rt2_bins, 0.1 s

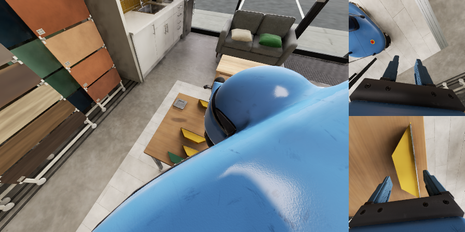R 356 -706 79, 0 0 -100, 38 -93 0, 78. L 90 531 36, 0 0 -100, 38 93 0, 40. Base. Camera 83 -46 854, 41 -36 -84, -66 -75 0

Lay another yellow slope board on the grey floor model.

0 128 128 124 128 128 128 44 128 128 128 128 128 128 146 128 128 128
